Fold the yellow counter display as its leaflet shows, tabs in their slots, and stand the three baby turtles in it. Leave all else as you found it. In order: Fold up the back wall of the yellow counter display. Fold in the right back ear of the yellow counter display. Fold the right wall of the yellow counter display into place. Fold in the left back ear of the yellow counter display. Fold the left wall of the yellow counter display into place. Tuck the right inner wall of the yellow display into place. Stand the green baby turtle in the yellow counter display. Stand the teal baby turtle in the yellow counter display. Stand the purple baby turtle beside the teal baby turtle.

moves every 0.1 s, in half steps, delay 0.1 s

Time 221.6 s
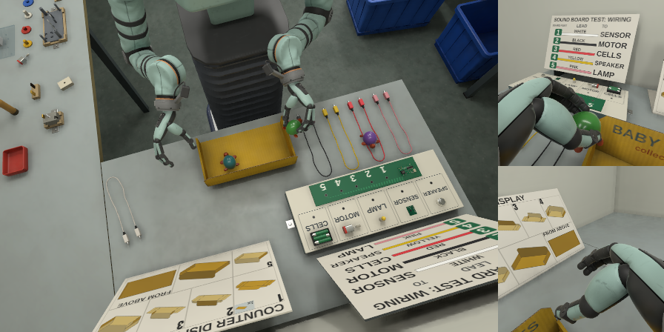C570 R444670320550564442424500435060t513503605i518576606m504575605e400680411 L516678341471564429413514548029t513485604i518444605m503441605e544682445

L410524487500484500500e427498465
L433544487499488502500e465496469
L462566487499494502500e489498478
L487578488502498501500e505498489
L500580492e511500491
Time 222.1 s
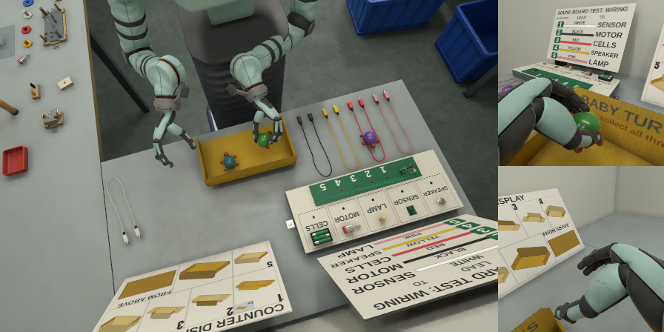C570 R444671320550564442424500435060t513503605i518576606m504575605e400680411 L498691337480564426408514537029t513484604i518445605m503441605e529682436

L505568495
L505554497
L502538499
L501524502
L501510502t501489498i499505499
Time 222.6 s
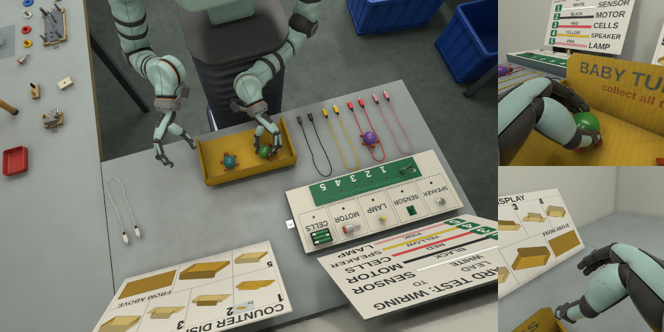C570 R444670320550564442424500435060t513503605i518576606m504575605e400680411 L498707335479564426408514538028t513484604i518445605m503441605e531682435

L501502502t500492498i499504499m501505498
Lt499490498i499505499m501506498
Lt499489498i499506498
L499500502500498500500t499491499i499505499m500505499
Lt500497500i500502500m500502500
Lt500501500i500499500m500499500
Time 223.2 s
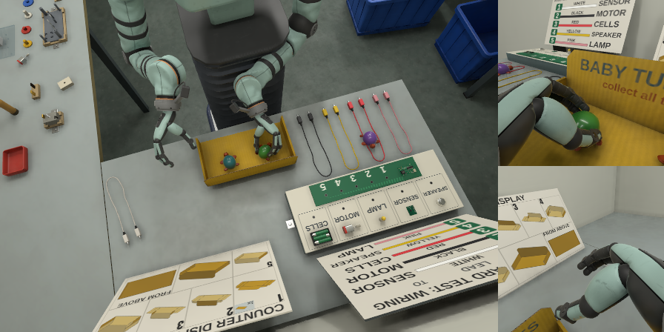C570 R444670320550564442424500435060t513503605i518576606m504575605e399680411 L498707335480564426408514537029t514484604i518444605m503440605e531682435

Lt500502500i500499500m500499500
Lt500502500i500498500m500498500
Lt500503500i500498500m500498500
Lt499506500i500493500m500494500
Lt499511500i500486500m500489500
Lt498514500i500484500m500487500
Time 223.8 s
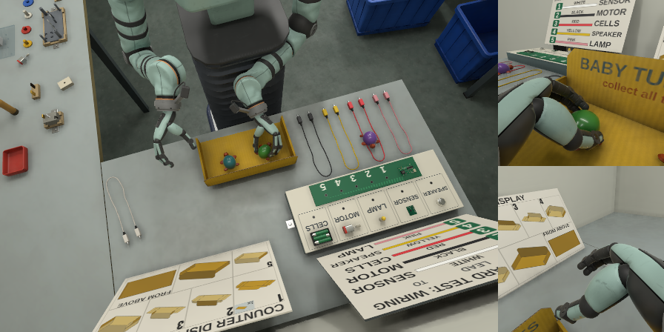C570 R444671320550564442424500435060t513503605i518576606m504575605e399680411 L498708335480564426408514537037t515488604i518440606m503436605e531682435

Lt499509500
Lt499502500
Li499498500
hold
hold
L501492504
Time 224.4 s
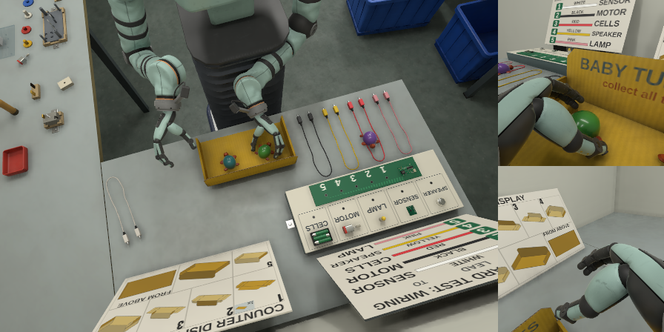C570 R444670320550564442424500435060t513503605i518576606m504575605e399680411 L498708335480564426408514537062t513498605i518423606m503424605e531682435

L500474515
L499454527
L499442533
L503436532
L522430525498498499500
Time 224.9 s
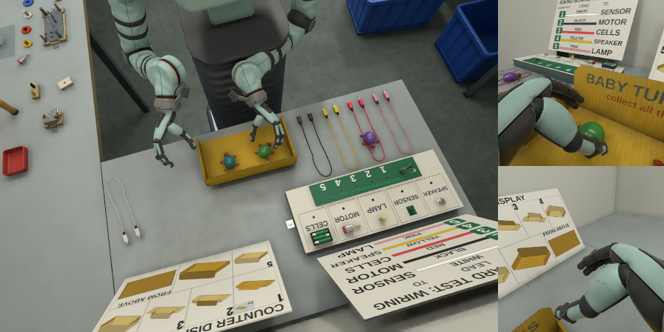C570 R444670320550564442424500435060t513503605i518576606m504575605e399680411 L498698341480565426408513537062t513498605i517423606m503424605e530682440

L545426519498494501500e510500517
L568444515498492501500e526500518
L587468514496490499500e540500521
L596486514496488499500e545500525
L598494515496488501500e548498528
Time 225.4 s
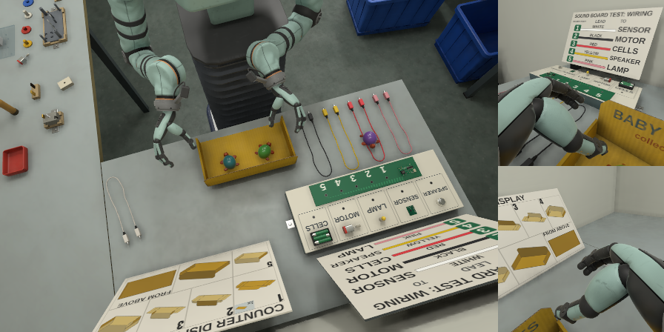C570 R444671320550564442424500435060t513503605i518576606m504575605e399680411 L515684345484563424406514531062t513498605i517423606m503424605e535683446

L598496515496488501500e550494529
L598498515496486499500e548492528
L598498515496486499500e546490527
L597498517496488499500e546488527
L597502517496488499500e546486527
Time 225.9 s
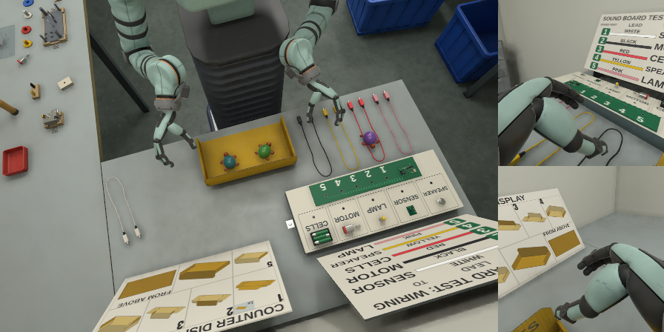C570 R444670320550564442424500435060t513503605i518576606m504575605e399680411 L543684349493560421403514520062t513498605i517423606m503424605e549681454

L598508515496488499500e544484527
L593520516498488499500e541482526
L587532514498488499500e537482523
L584544513496490501500e534482520
L575548513498490501500e526486518
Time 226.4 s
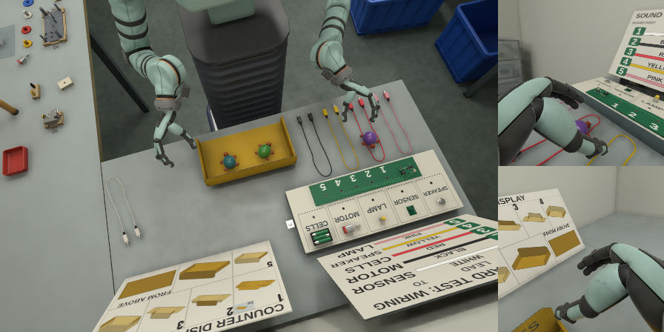C570 R444670320550564442424500435060t513503605i518576606m504575605e399680411 L569690352501558418401514509062t513498605i517423606m503424605e562676461

L543530508
L512508503501498498500
L499498502
hold
L500498500
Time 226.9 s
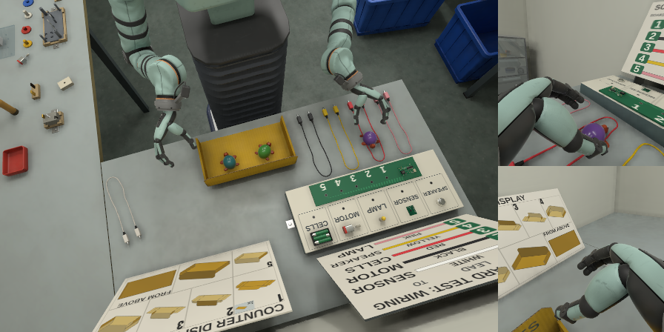C570 R444670320550564442424500435060t513503605i518576606m504575605e399680411 L577696354504557418401515506062t513498605i517423606m503424605e565674464

L505510491e488506492
L509524482e480512484
L512530479e487510480
L512530479e498506479
L511524482
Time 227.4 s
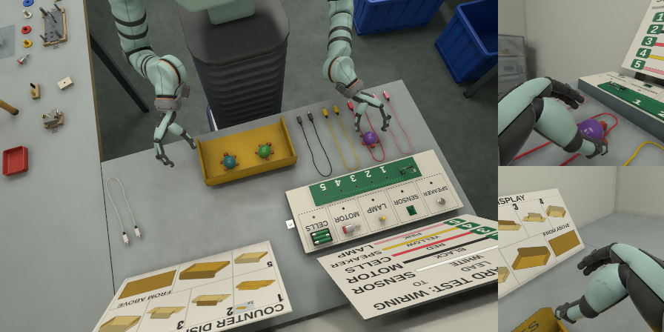C570 R444670320550564442424500435060t513503605i518576606m504575605e399680411 L580702349504557418401515506062t513498605i517423606m503424605e563676460

L508522486e490506485
L505518489e483510487
L505514491e486508490
hold
L500500500
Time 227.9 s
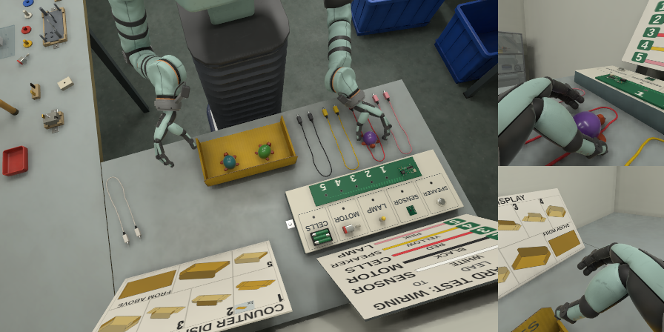C570 R444670320550564442424500435060t513503605i518576606m504575605e399680411 L582708345504557418401515506062t513498605i517423606m503424605e560678456

hold
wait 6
Lt500495500i500504500m500505500
hold
Lt500495500m500505500
L500496500t500496500i500504500m500505500
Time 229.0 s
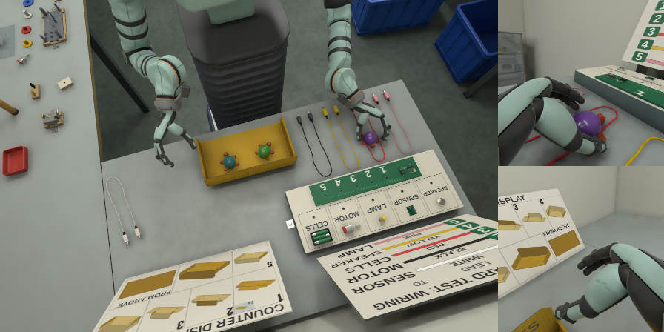C570 R444670320550564442424500435060t513503605i518576606m504575605e399680411 L582708346504557418401515506056t513495605i517426606m503427605e560678456

Lt500496500m500505500
Lt500496500i500504500m500505500
Lt500496500i500504500m500505500
Lt500496500i500504500m500505500
Lt500496500i500505500m500505500
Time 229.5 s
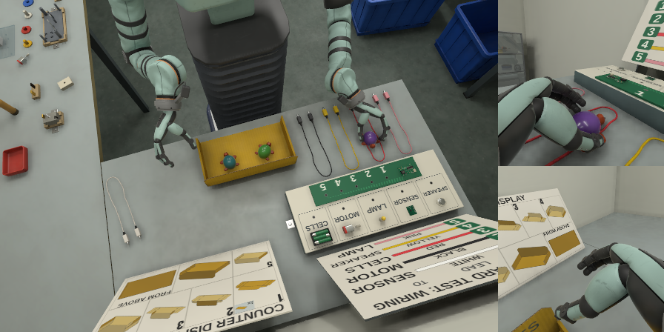C570 R444670320550564442424500435060t513503605i518576606m504575605e399680411 L582708345504557418401515506044t513489605i517431606m504434605e560678456

Lt500496500i500505500m500505500
Lt500496500i500506500m500505500
Lt500499500i500506500m500506500
Lt500501500i500506500m500500499
Li500506500
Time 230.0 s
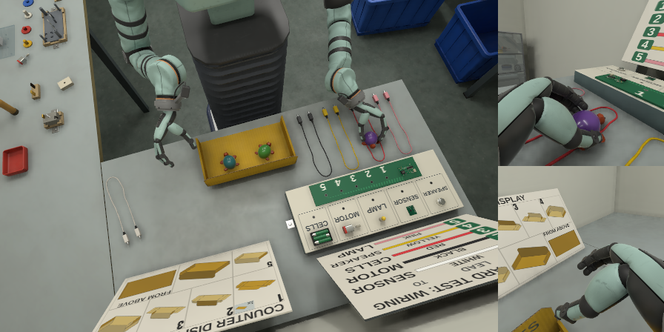C570 R444670320550564442424500435060t513503605i518576606m504575605e399680411 L582708345504557418401515506033t513486605i517440606m504440606e560678456

L499496502i500507500
Lt500495499i500503499m500502500
Lt500490499i500504499m500504500
Lt500489498i500504498
hold
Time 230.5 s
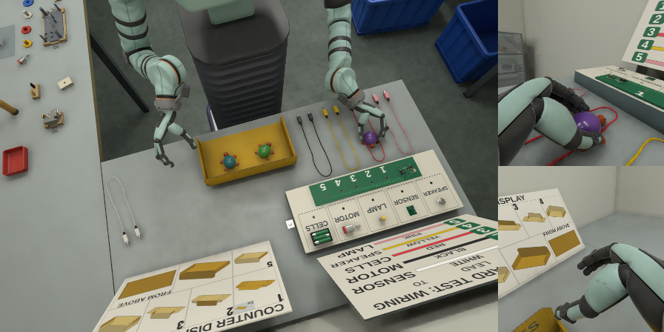C570 R444670320550564442424500435060t513503605i518576606m504575605e399680411 L582708345504557418401515506031t513486604i517444606m504441605e560678456

Lt501490499i500506498m500504499
L499492502
L499488502
L500482500
L500472500
